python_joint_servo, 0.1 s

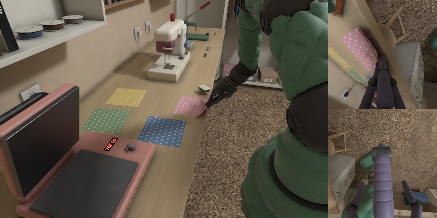R joints 23 2 18 106 -25 49 -8, 410 -398 234, 0 0 -100, 0 -100 0, 102. L joints -30 56 28 77 -74 51 47, 551 -41 26, 38 38 -84, -60 -60 -53, 4. Torso joints 235. Camera -76 531 553, 73 -39 -56, -47 -88 0
right.servo_j([0.405, 0.038, 0.308, 1.843, -0.431, 0.856, -0.136])
right.gripper.move(0.102)
left.servo_j([-0.528, 0.982, 0.492, 1.340, -1.299, 0.888, 0.820])
left.gripper.move(0.004)
torso.move(0.235)

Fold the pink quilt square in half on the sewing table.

left.servo_j([-0.456, 0.917, 0.425, 1.378, -1.153, 0.813, 0.607])
left.gripper.move(0.005)
